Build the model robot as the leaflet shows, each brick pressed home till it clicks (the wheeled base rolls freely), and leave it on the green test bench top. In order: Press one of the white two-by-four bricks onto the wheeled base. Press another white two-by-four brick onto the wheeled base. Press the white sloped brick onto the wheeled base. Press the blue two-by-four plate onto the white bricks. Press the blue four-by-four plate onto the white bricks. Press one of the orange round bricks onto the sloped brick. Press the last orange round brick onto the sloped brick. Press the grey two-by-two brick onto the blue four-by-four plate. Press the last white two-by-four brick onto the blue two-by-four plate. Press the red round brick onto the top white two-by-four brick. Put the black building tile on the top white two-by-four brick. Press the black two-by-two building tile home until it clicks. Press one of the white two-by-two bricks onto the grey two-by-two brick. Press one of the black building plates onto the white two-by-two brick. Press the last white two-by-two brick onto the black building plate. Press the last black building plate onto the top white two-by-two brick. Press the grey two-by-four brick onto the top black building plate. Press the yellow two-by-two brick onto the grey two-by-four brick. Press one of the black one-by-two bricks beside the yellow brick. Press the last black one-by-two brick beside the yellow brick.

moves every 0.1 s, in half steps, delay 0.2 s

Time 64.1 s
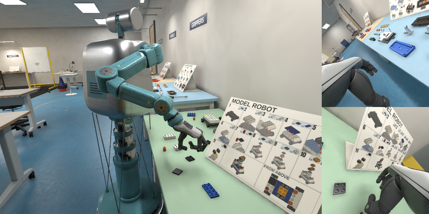C515 R528594411500600500593500464022t516521607i517573607m506544574e446520446 L427560661500600500503500400075t515498624i523408625m506408625e358533627

R534538411497514499500e569558485
R530536424500512500500e569556490
R526534439500510500500e564534486
R517530456
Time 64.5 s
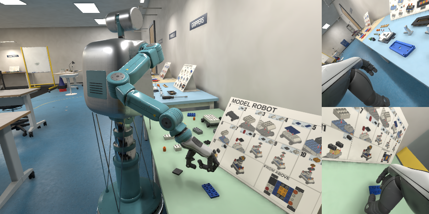C515 R534602391501600500589499455022t516521607i517573607m506544574e461529441 L427560661500600500503500400075t515498624i523408625m506408625e358533627

R512524474498504501500
R507514489
hold
R500502500
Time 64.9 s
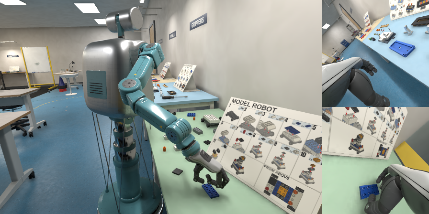C515 R538608383500600500587500451022t516521607i517573607m506544574e469532440 L427560661500600500503500400075t515498624i523408625m506408625e358533627

hold
hold
R499506503
R499514503
R498516501
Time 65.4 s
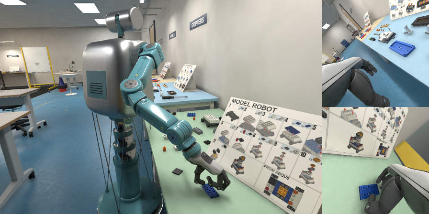C515 R538608383500600500587500451022t516521607i517573607m506544574e469532440 L427560661500600500503500400075t515498624i523408625m506408625e358533627

R500514500
hold
hold
R500500500
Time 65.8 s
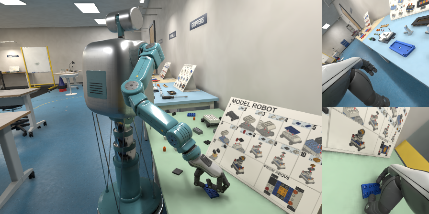C515 R538611383500600500587500451022t516521607i517573607m506544574e470534440 L427560661500600500503500400075t515498624i523408625m506408625e358533627

hold
Rt500503499i500497500
Rt501505499i501495500
Rt501505500
Ri501495500
Ri500495500
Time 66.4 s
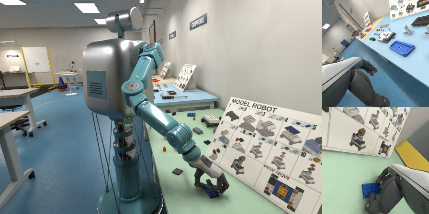C515 R538611383500600500587500451016t517525606i517569607m506544574e470534440 L427560661500600500503500400075t515498624i523408625m506408625e358533627

Rt500498500i500499500
Rt500501499i500498499m500500498
Rm500500497
Rt500504499i500496499m500500497
Ri501496499m500500497
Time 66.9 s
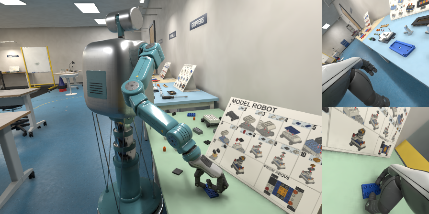C515 R538611383500600500587500451016t517525607i517567607m506544573e470534440 L427560661500600500503500400075t515498624i523408625m506408625e358533627

Rm500500497
Ri501495498m500500497
Rt500504498i501494498m500500497
R500498500
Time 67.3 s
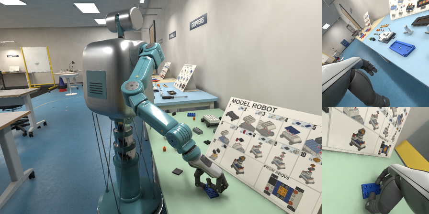C515 R538611383500600500587500451015t517525607i518567608m506544569e470534440 L427560661500600500503500400075t515498624i523408625m506408625e358533627

R501482502500498500500t500505498i501493498m500500497
R500460504500494500500
R501436513500486500500t500507498i501492497m500501498
R502424529500480500500e461482506
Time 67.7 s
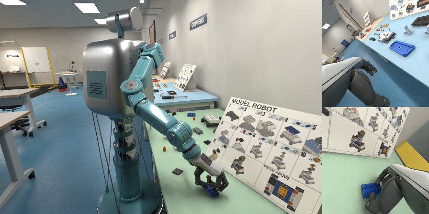C515 R538607384500600500588500453015t517525607i517567608m506544566e468532440 L427560661500600500503500400075t515498624i523408625m506408625e358533627

R505426553500476500500t500507497m500501498e457506525
R506436574500474500500e457512529
R506450588500474500500e457500525
R508466599502474499500e457482515
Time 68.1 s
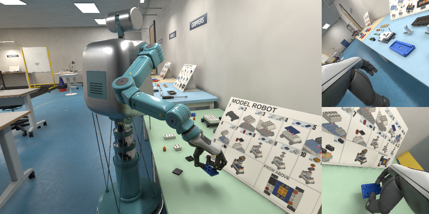C515 R539592394500600499595499468016t517525607i517567608m506545563e459530443 L427560661500600500503500400075t515498624i523408625m506408625e358533627

R509478605502474499500e462456500
R509488608503474501500e471438488
R509496608503474501500e480454491
R511500609503474501500e487484501
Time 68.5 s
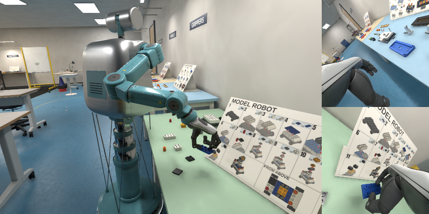C515 R540586416500600499599499486016t517525607i517567608m506545563e451522444 L427560661500600500503500400075t515498624i523408625m506408625e358533627

R514502609503474501500e492496503
R515500606502474499500e503498498
R521500605502474499500e512502493
R524500606503474501500
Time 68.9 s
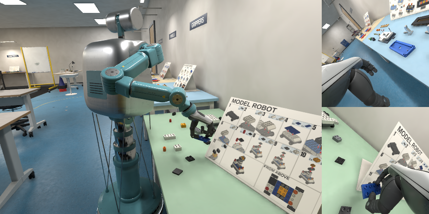C515 R543586439501600499600500506016t517525607i517567608m506545563e449520444 L427560661500600500503500400075t515498624i523408625m506408625e358533628

R527500603501472502500e526538500
R530500604500472500500e530564514
R533500602502474499500e541564512
R537500600502474499500e555552501
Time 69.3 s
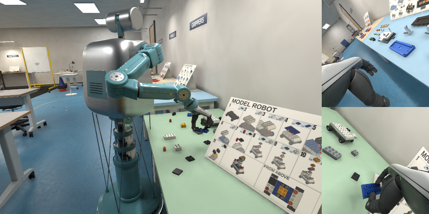C515 R548586462500600499597500525016t517525607i517567608m506545563e455528444 L427560661500600500503500400075t515498624i523408625m506408625e358533627

R542500597500474500500
R544500597501474502500
R546500596501474502500
R549500594500474500500
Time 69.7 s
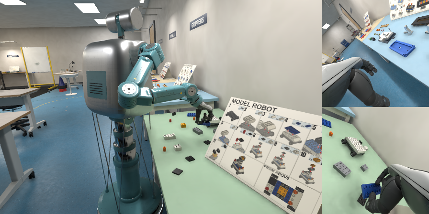C515 R556586483500600500590500544016t517525607i517567608m506545563e469539444 L427560661500600500503500400075t515498624i523408625m506408625e358534628

R551500593502476499500
R553500592502476499500
R555502591500474500500
R555506591500474500500
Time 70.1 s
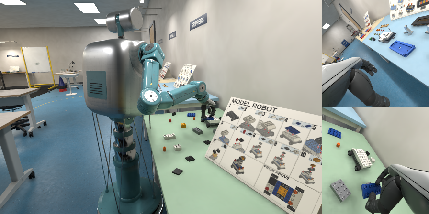C515 R567586503500600500580500560016t517525607i517567608m506545563e491546446 L427560661500600500503500400075t515498624i523408625m506408625e358534628

R551510589502474499500e595518539
R548514583502476499500
R540522567502480499500
R531528549502484499500
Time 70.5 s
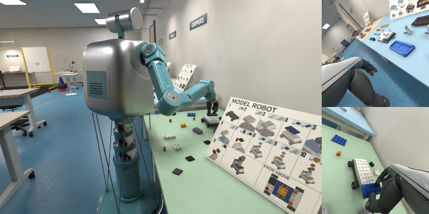C515 R578588523500600500567500574016t517525607i517567608m506545563e513550454 L427560661500600500503500400075t515498624i523408625m506408625e358534628

R516530530502490499500
R506528513500494500500
R501518502
R500506500
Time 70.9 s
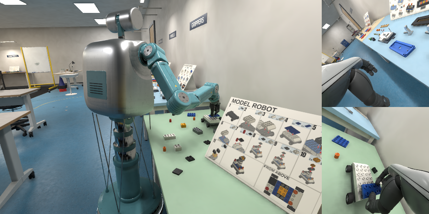C515 R582595530500600500561500579016t517525607i517567608m506545563e519551459 L427560661500600500503500400075t515498624i523408625m506408625e358534628

R500502500502500499500
hold
R499500498
hold
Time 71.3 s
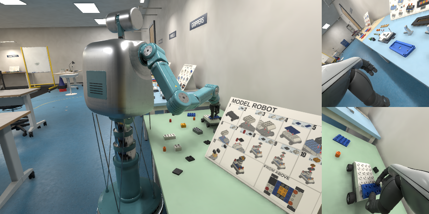C515 R583596530500600501560499580016t517525607i517567608m506545563e519551459 L427560661500600500503500400075t515498624i523408625m506408625e358534628

R500506500501500502500
R500512500504500502500
R500514500
R500512500
R500514500
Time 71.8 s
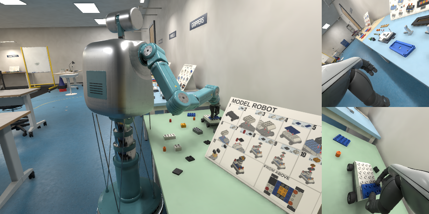C515 R582597530499600502560499580016t517525607i517567608m506545563e518551459 L427560661500600500503500400075t515498624i523408625m506408625e358534628

R499520498
R499522498
R500526496
R500526496
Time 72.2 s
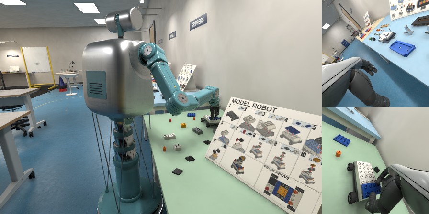C515 R582598530500600503560497580016t517525606i517567607m506545563e518552459 L427560661500600500503500400075t515498624i523408625m506408625e358533628

R500524496
R501526497
R501528497
R500528496
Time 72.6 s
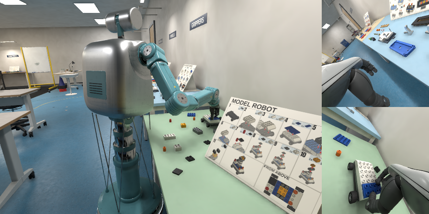C515 R582599530500600503560497580016t517525606i517568607m506545563e518552459 L427560661500600500503500400075t515498624i523408625m506408625e358534628

hold
hold
R501510497t500503500i501496500
R500514496t500500501i500499500
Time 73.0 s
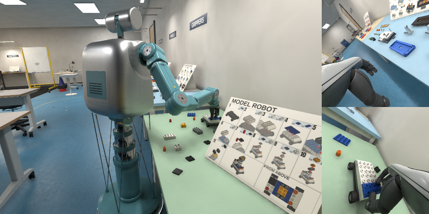C515 R582599531501600503560497580016t517525605i517568606m506545563e518552459 L427560661500600500503500400075t515498624i523408625m506408625e358534628

R500512496t500499500i500501500
R500508496t499498500i499502500
Rt499497500i499503500
R500504500t500496501
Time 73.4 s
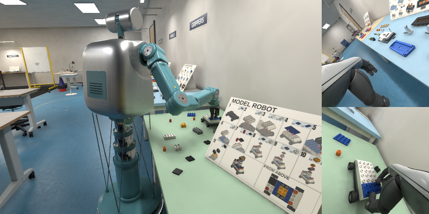C515 R582599530500600503560498580017t517525605i518568606m506545563e518552459 L427560661500600500503500400075t515498624i523408625m506408625e358534628

R499494498t500496501i499503501
R497484499i500502501
R500484500m500499503
Ri500501500m500499506
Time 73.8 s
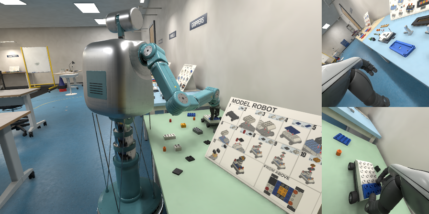C515 R582598530499600502560499580022t517521606i517571607m506545563e518551459 L427560661500600500503500400075t515498624i523408625m506408625e358534628

Ri500501501m500498507
Rt500500501m500499507
R499498503t500501501i500498501m500500506
R494488513500496500500t500507500i500495500
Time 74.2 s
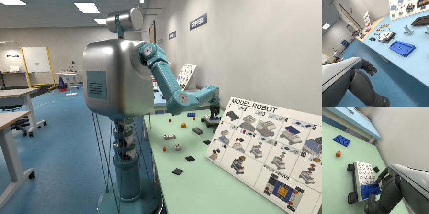C515 R582597530499600502560498580023t517520606i517573607m506543570e518551458 L427560661500600500503500400075t515498624i523408625m506408625e358534628

R488476526500492500500t500505500i500495500
R481474549500490500500t500504500i500495500
R474480571498488501500i500496500
R467486587498484501500t500501500
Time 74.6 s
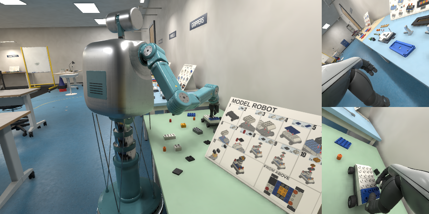C515 R581593534500600502557498582016t517525606i517568608m506544574e521551460 L427560661500600500503500400075t515498624i523408625m506408625e358534628

R464490593499482498500t500502500i500498500
R463492596499482498500t501502500i500499500
R462496597500484500500t501501499i501497499m500500499
R462500597500484500500t500501500i500499500m499500500
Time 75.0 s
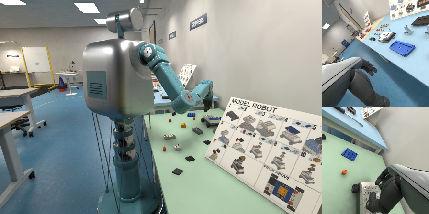C515 R573591553500600501547499588012t517527607i517565608m506544574e528554471 L427560661500600500503500400075t515498624i523408625m506408625e358534628

R462504597502482499500t500501499i500498499e508522577
R461512595502482499500t500501500i500501500
R462520594500482500500i500501500
R467532587500484500500
